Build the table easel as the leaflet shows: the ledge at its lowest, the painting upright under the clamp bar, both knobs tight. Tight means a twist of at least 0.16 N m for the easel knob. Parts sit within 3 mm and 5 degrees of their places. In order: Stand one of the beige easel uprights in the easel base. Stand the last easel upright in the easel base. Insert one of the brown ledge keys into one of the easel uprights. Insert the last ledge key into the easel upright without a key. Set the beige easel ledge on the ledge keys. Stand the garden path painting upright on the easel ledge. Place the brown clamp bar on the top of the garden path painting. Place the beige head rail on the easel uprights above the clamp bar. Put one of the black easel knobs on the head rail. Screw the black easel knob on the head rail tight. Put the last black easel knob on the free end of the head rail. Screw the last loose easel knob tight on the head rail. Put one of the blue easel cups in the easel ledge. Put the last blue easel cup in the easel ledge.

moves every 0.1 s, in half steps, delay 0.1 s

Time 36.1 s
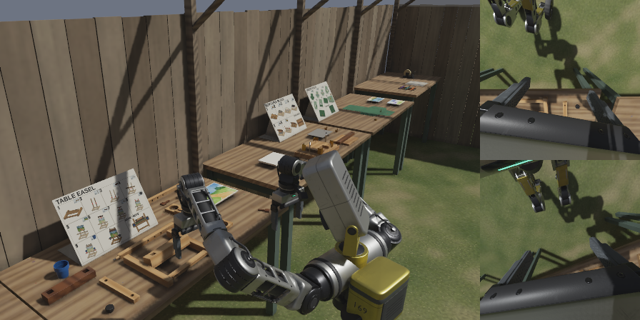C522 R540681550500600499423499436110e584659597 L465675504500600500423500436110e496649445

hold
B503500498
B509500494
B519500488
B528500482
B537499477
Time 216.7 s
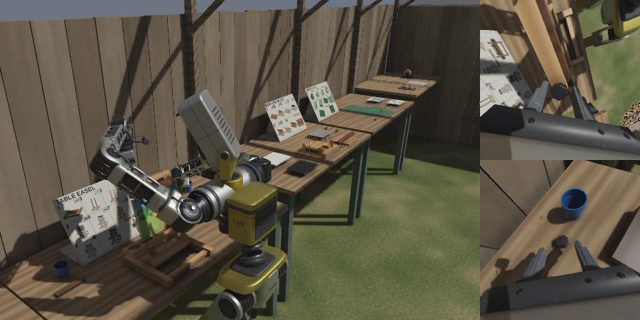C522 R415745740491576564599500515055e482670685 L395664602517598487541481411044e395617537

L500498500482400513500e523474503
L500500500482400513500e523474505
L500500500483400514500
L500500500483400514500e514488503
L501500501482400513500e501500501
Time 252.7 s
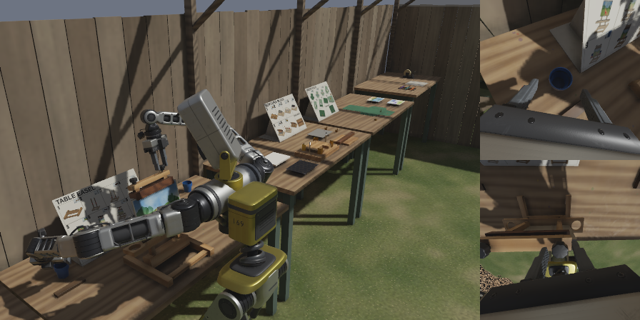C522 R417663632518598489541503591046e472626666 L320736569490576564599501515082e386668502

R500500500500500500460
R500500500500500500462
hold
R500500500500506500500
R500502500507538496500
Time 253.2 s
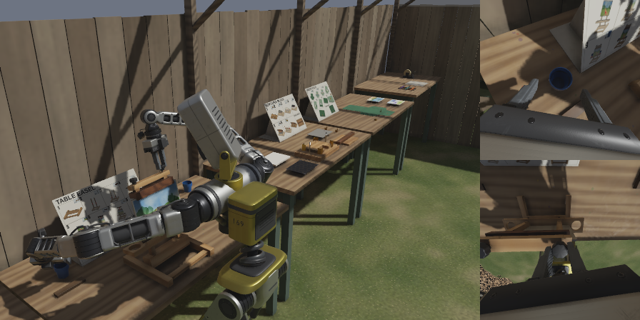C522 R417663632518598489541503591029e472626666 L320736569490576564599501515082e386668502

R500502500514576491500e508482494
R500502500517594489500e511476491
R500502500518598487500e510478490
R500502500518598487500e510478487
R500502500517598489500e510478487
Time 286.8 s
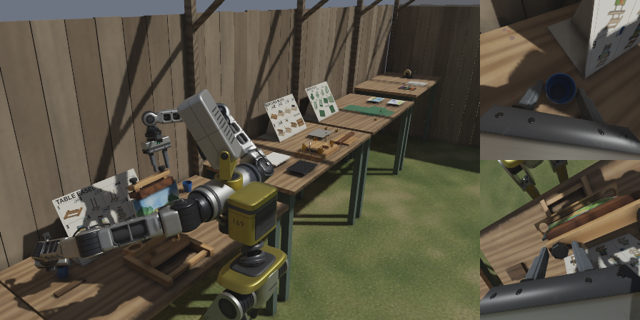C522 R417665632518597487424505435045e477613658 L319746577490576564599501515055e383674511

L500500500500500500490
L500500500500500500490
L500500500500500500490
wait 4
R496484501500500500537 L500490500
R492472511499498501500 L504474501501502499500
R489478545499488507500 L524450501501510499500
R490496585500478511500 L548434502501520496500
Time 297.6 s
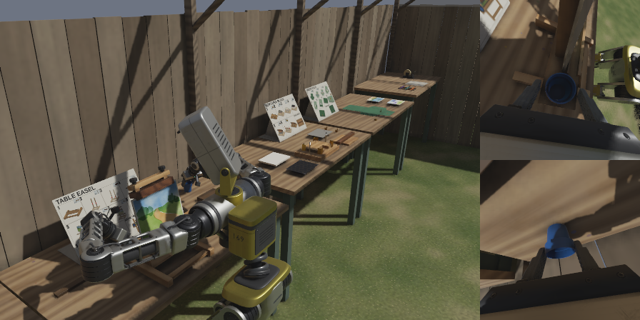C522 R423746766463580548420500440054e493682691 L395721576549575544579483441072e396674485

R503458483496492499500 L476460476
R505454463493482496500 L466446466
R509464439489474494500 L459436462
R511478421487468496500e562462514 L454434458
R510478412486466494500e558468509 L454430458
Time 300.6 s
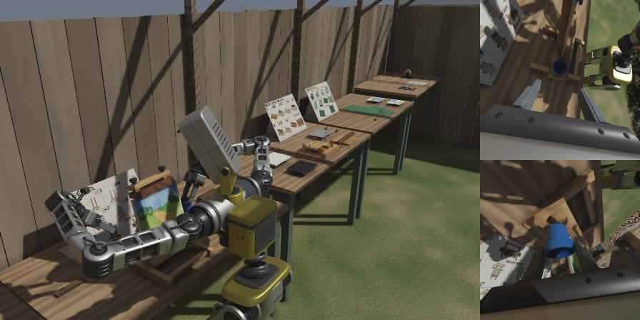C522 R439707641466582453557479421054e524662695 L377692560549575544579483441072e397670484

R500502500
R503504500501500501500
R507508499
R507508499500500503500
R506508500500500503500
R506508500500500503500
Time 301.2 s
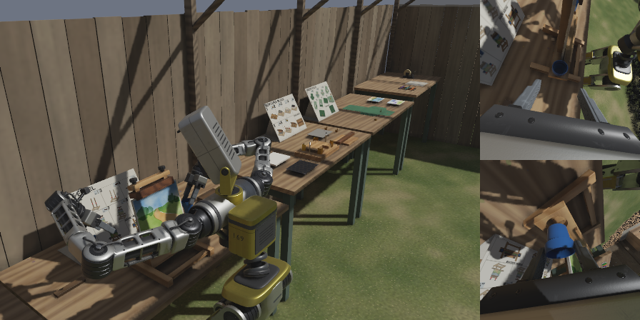C522 R440709640465581454558480421054e526663695 L377692560549575544579483441072e397670484

R506508497501500504500
R507508499
R506510500501500501500
R504510499
R503510497
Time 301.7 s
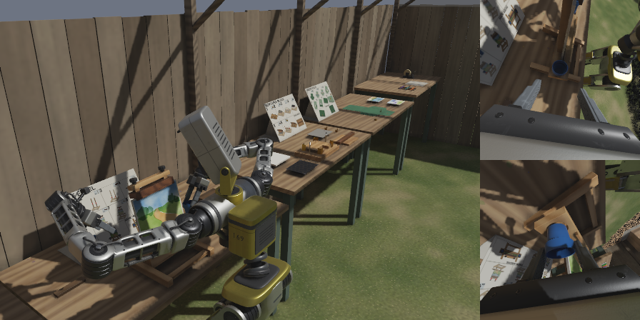C522 R442712640463581455558483421054e528665695 L377692560549575544579483441072e397670484

R501510499
R500510500
R501508499
R503510500
R503510500
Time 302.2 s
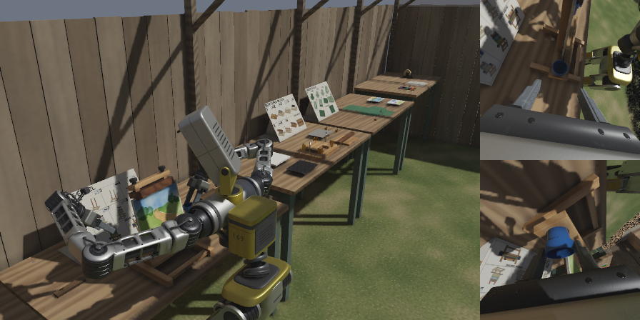C522 R442714640463581455558483421054e528666695 L377692560549575544579483441072e397670484

R501512499
R501512499
R504510499
R503510500
R503512500
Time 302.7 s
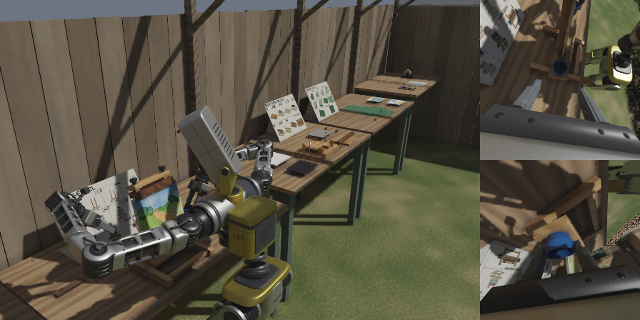C522 R443717639462581455558483421054e529667695 L377692560549575544579483441072e397670484

R503512500
R503510500
R503510500e500496500
R504510501
R504510501
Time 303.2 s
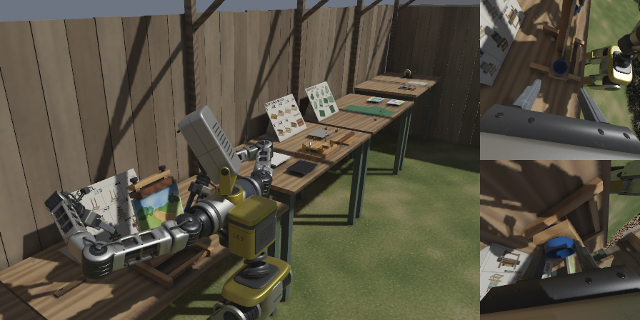C522 R443720639462581455558483421054e528667695 L377692560549575544579483441072e397670484

R501498501
hold
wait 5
R501500501
R500502500
hold
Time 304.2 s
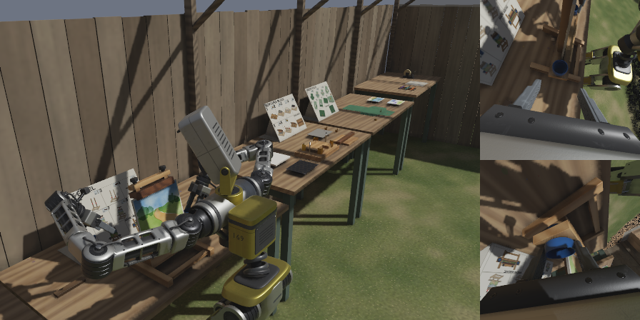C522 R443720639463581455558483421054e528667695 L377692560549575544579483441072e397670484

hold
hold
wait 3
R500500500500500500518
hold
hold
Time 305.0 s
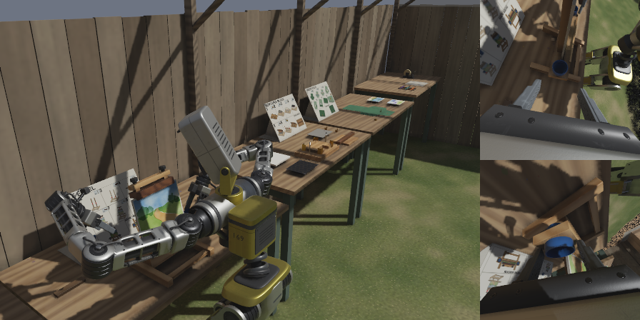C522 R443720639463581455558483421072e528667695 L377692560549575544579483441072e397670484

hold
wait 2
R504490507
R511476514
R521456527
R531442536
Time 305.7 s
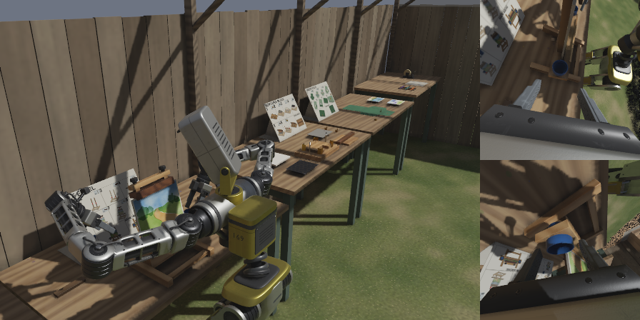C522 R445717641463581455558483421072e530667695 L377692560549575544579483441072e397670484

R537432545
R541428549
R546426550
R543428551
R532444542
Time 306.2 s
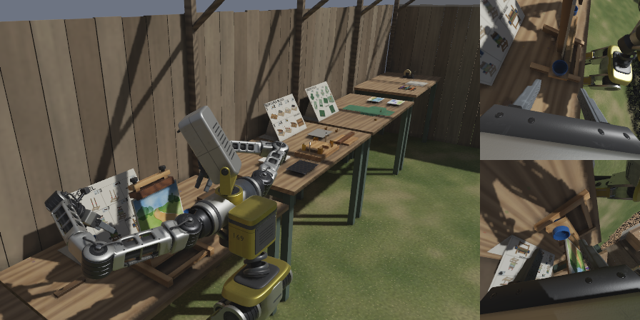C522 R456697654462581455558483421072e545668691 L377692560549575544579483441072e397670484

R520466528
R509484514
hold
hold
R500500500
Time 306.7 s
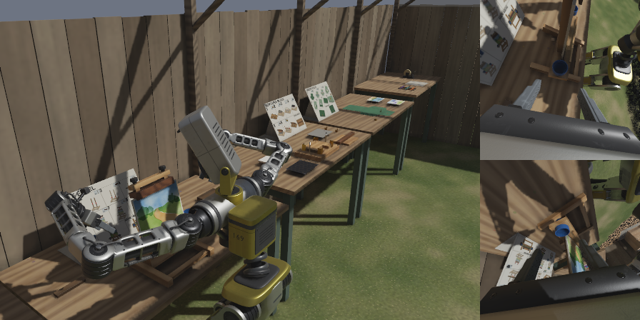C522 R460690659463581455558483421072e549668689 L377692560549575544579483441072e397670484

hold
hold
hold
hold
hold
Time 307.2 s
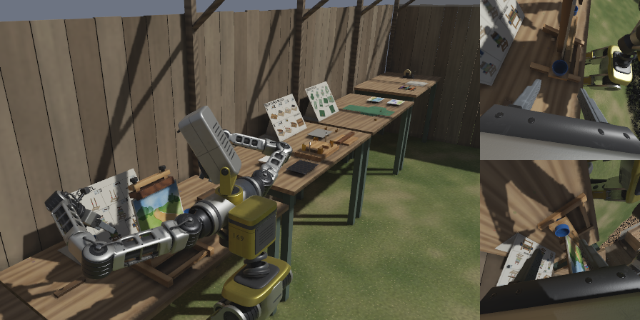C522 R460690659463581455558483421072e549668689 L377692560549575544579483441072e397670484

done
